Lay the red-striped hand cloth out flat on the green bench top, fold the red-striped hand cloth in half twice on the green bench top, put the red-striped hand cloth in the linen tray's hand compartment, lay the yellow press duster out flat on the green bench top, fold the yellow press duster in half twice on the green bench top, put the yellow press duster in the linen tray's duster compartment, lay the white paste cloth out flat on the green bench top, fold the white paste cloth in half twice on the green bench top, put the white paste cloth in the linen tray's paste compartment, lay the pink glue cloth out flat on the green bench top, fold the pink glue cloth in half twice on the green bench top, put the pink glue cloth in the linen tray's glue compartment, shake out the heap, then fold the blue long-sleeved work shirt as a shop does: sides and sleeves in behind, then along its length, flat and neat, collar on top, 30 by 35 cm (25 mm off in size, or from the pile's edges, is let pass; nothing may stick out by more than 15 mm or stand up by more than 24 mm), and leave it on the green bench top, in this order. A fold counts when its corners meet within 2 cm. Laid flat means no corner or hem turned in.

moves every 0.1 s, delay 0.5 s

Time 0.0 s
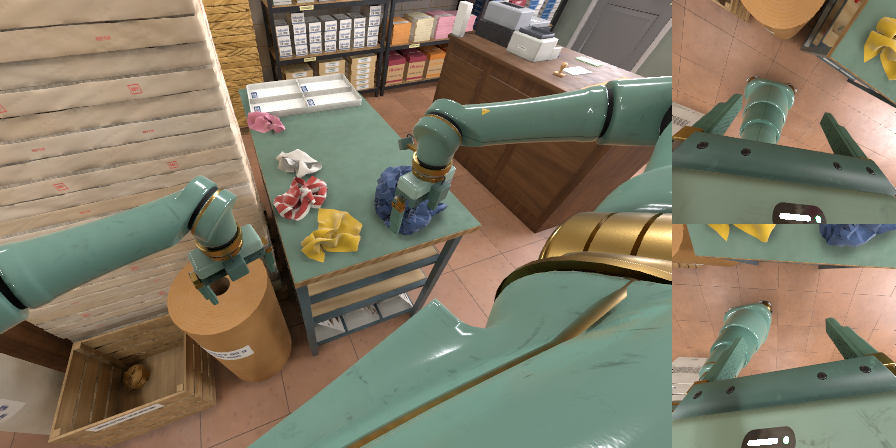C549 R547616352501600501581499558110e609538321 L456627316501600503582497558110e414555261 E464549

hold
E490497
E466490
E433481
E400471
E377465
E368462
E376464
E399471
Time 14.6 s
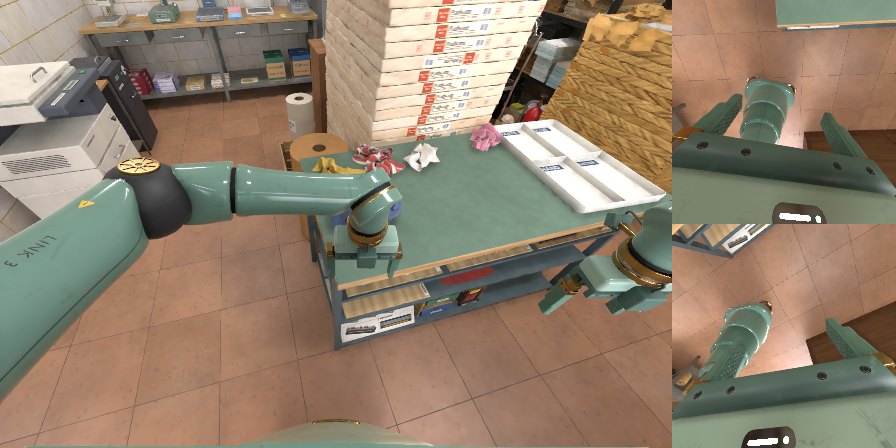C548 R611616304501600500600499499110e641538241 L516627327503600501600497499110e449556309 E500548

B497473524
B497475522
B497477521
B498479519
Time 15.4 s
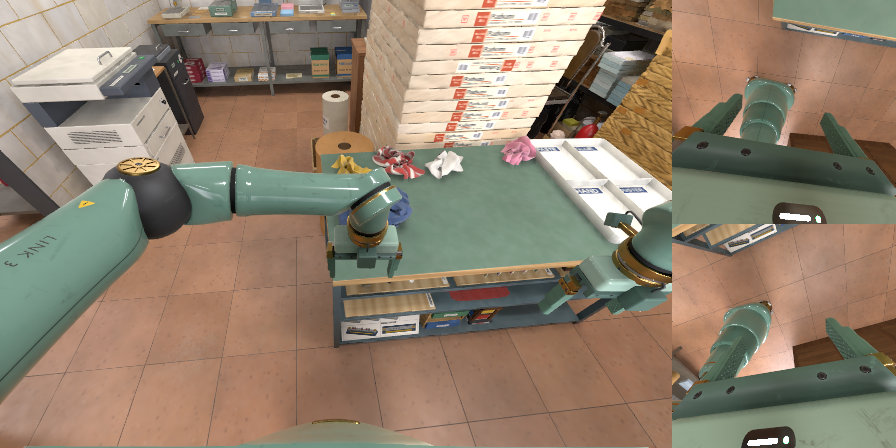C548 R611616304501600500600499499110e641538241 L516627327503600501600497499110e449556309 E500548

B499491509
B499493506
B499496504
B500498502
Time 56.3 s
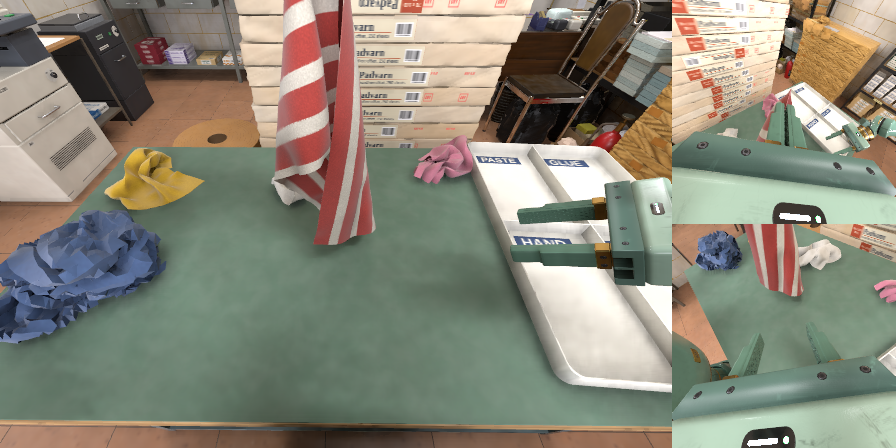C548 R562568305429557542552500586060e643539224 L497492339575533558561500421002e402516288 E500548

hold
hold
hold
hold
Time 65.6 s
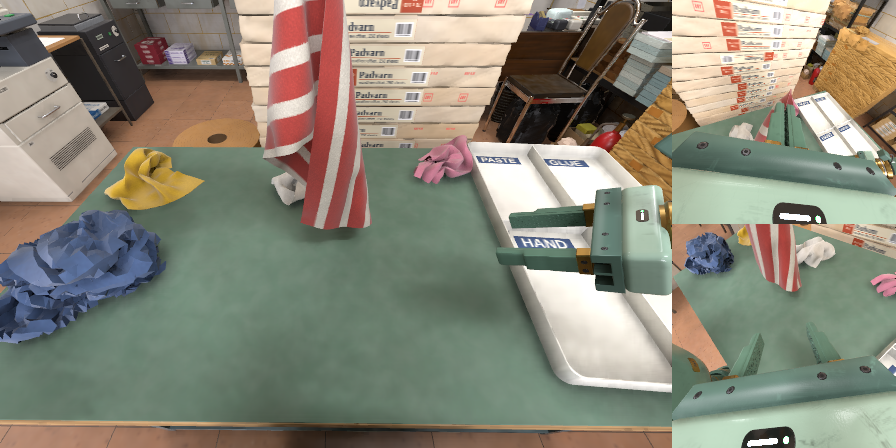C548 R558568304434558547558500581060e643539226 L495489343557536574580500440002e406507287 E500548

hold
hold
hold
hold
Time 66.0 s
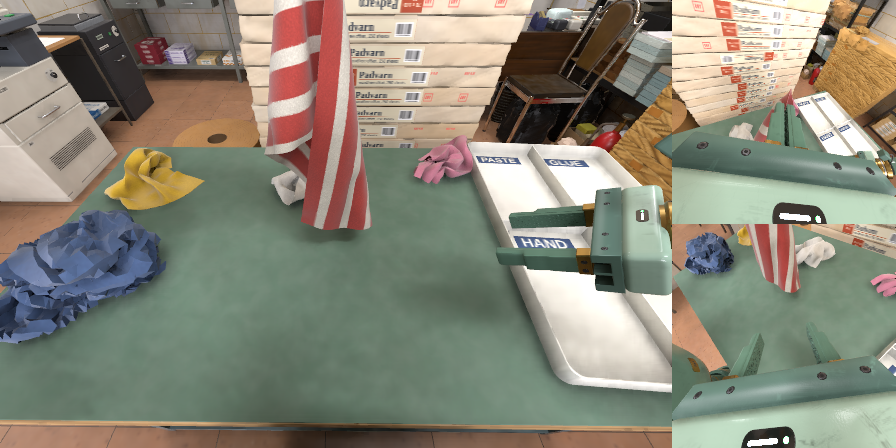C548 R558568304434558547558500581060e643539226 L495489343557536574580500440002e406507287 E500548

hold
hold
hold
hold
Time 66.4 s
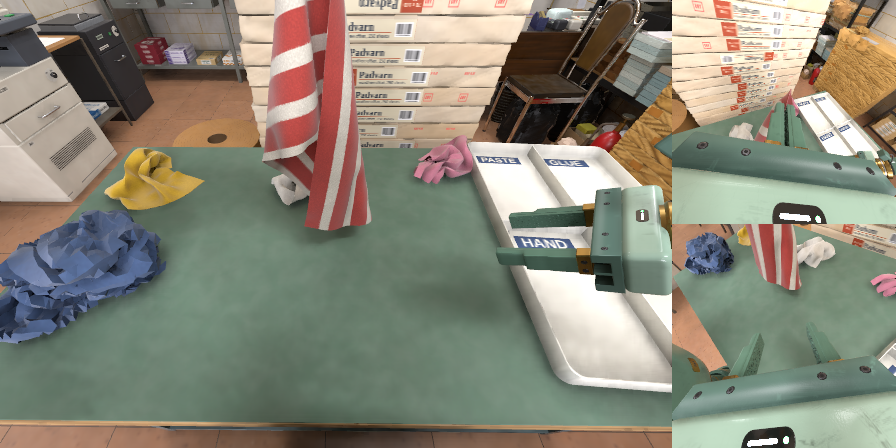C548 R558568304434558547558500581060e643539226 L495489343557536574580500440002e406507287 E500548

hold
hold
hold
hold
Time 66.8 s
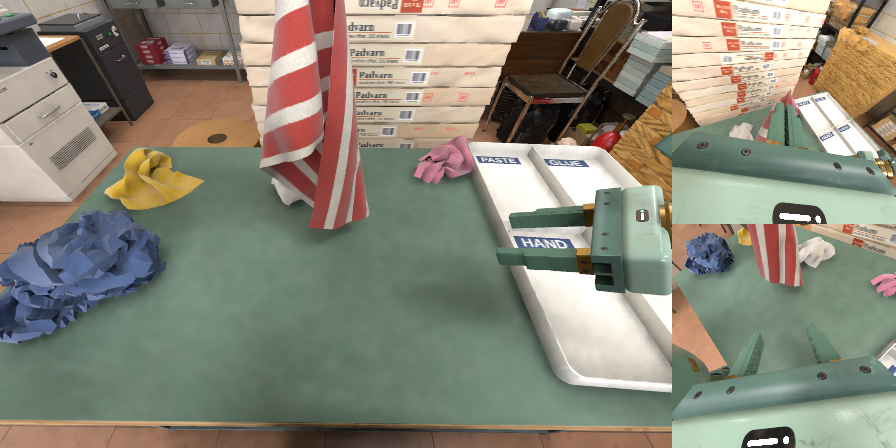C548 R558568304434558547558500581060e643539226 L495489343557536574580500440002e406507287 E500548

hold
hold
hold
hold
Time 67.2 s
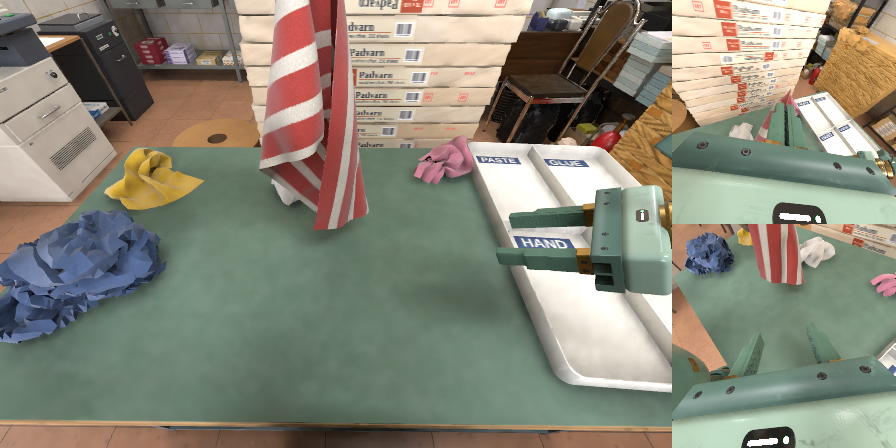C548 R558568304434558547558500581060e643539226 L495489343557536574580500440002e406507287 E500548

hold
hold
hold
hold
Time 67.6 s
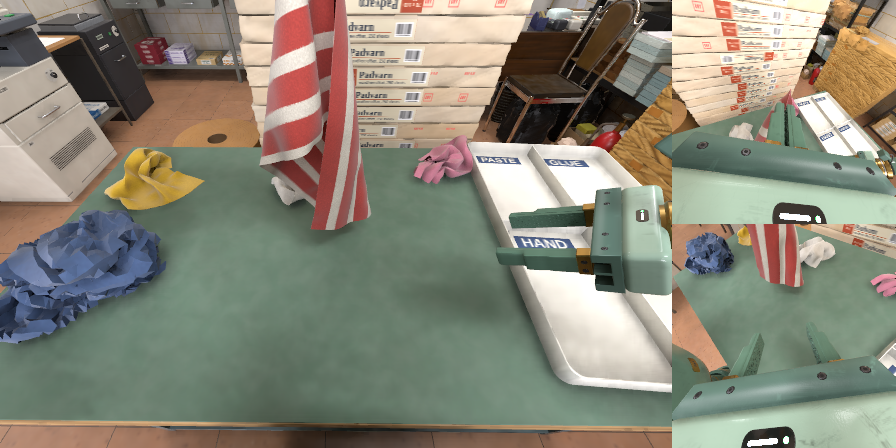C548 R558568304434558547558500581060e643539226 L495489343557536574580500440002e406507287 E500548

hold
hold
hold
hold
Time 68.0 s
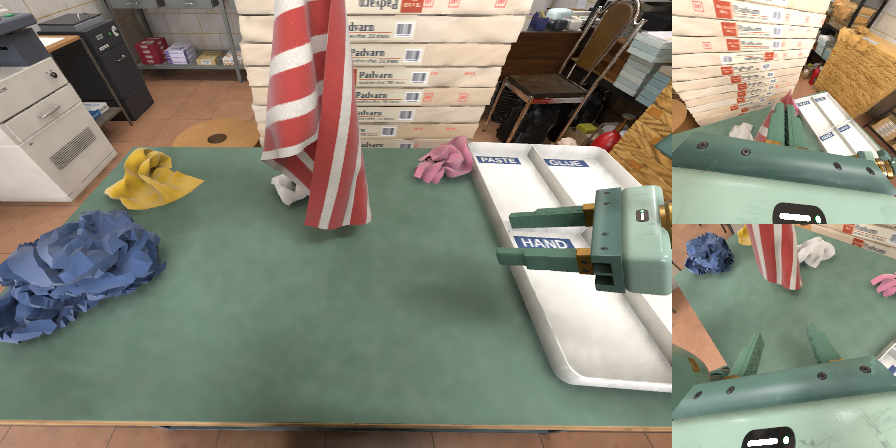C548 R558568304434558547558500581060e643539226 L495489343557536574580500440002e406507287 E500548

hold
hold
hold
hold
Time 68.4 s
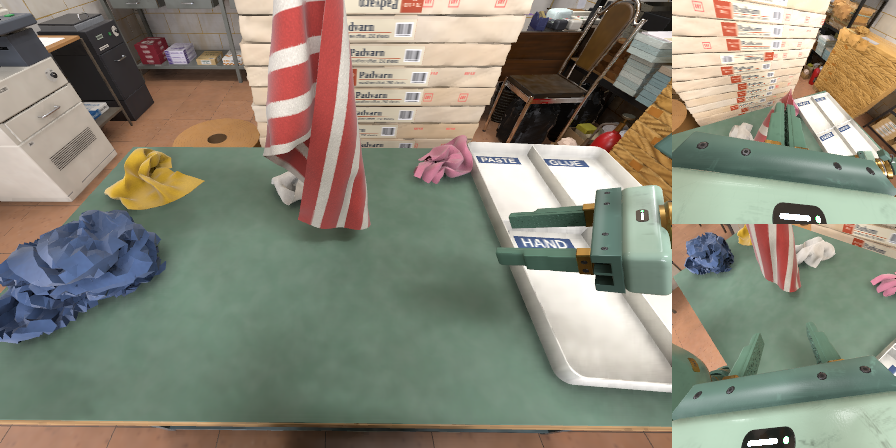C548 R558568304434558547558500581060e643539226 L495489343557536574580500440002e406507287 E500548

hold
hold
hold
hold
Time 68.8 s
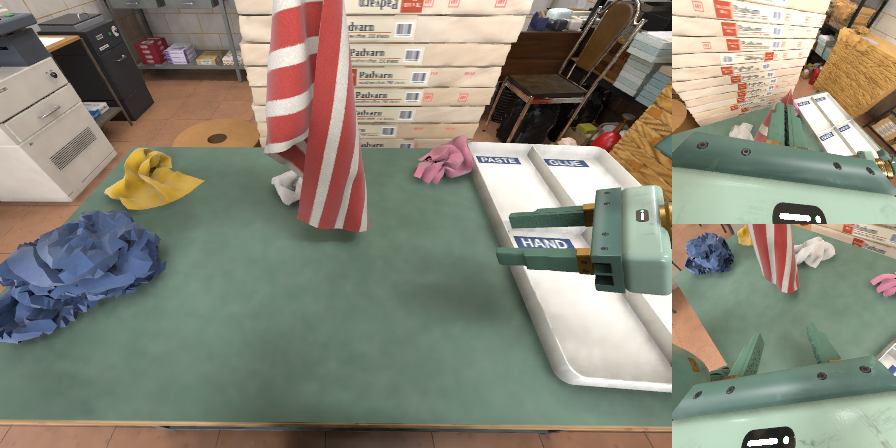C548 R558568304434558547558500581060e643539226 L495489343557536574580500440002e406507287 E500548

hold
hold
hold
hold
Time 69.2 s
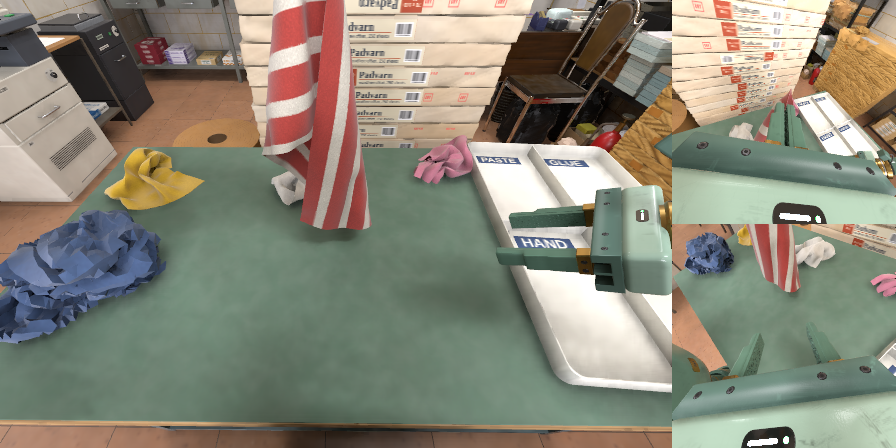C548 R558568304434558547558500581060e643539226 L495489343557536574580500440002e406507287 E500548

hold
hold
hold
hold
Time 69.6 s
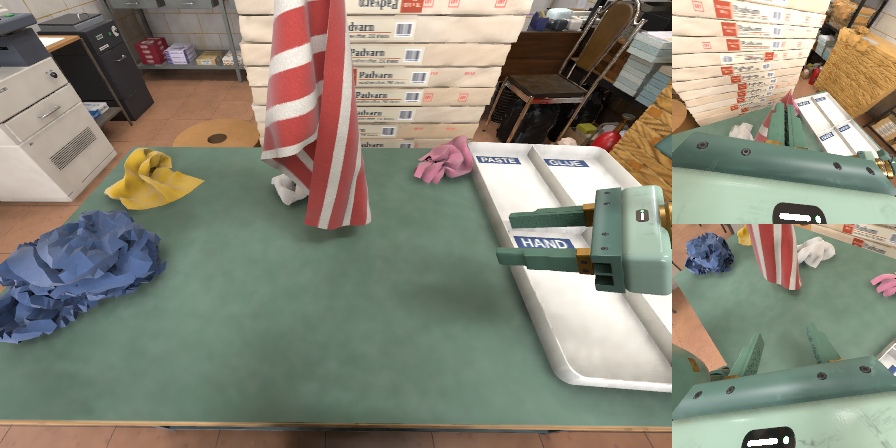C548 R558568304434558547558500581060e643539226 L495489343557536574580500440002e406507287 E500548

hold
hold
hold
hold
